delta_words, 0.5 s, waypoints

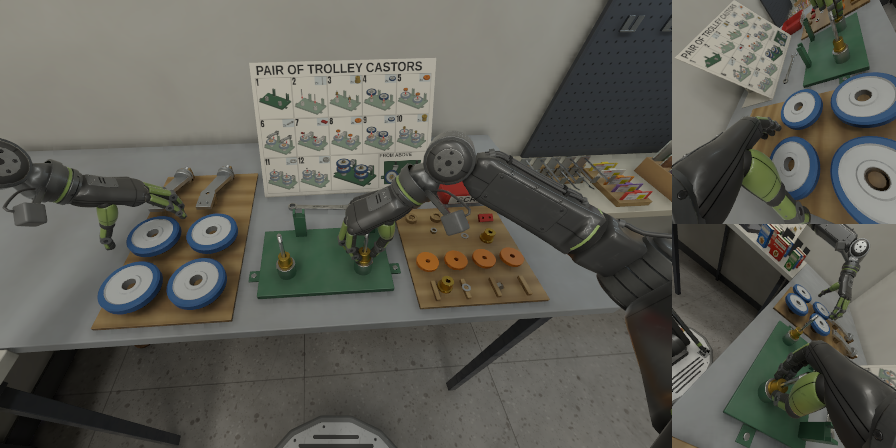R 53 429 315, -2 100 0, -100 -2 -7, 15, tips 15 30 124, 24 59 125, 7 61 126, -10 43 56, -22 42 51. L -371 427 369, -1 100 1, -78 0 -63, 96, tips 15 19 119, 21 -113 120, 4 -113 121, -13 -114 118, -28 -111 98. Base. Head 0 48. Camera 489, 0 75 67, 100 0 0

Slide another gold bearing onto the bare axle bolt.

R right 0 tipaway 0 open 24t500489500i500514500m500513500r500498504l500499503 L right 0t500500500i500500500m500500500r500499499l500500500 B500501500 E501499
